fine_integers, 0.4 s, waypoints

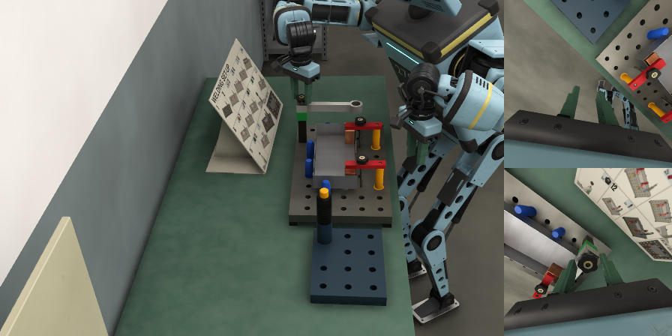R 477 -65 200, 0 -1 -100, 34 -94 1, 43. L 391 399 237, 1 0 -100, 0 -100 0, 31. Base. Camera 1217 1446 1165, -28 -76 -59, -92 39 -7
47719,-6499,20036,30888,5352,-58,4347,39135,39907,23679,-31387,46,-93,3145,0,0,0

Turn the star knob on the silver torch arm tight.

47735,-6490,20052,30882,5361,-55,2147,39126,39924,23679,-31389,43,-94,3145,-2,-4,-1
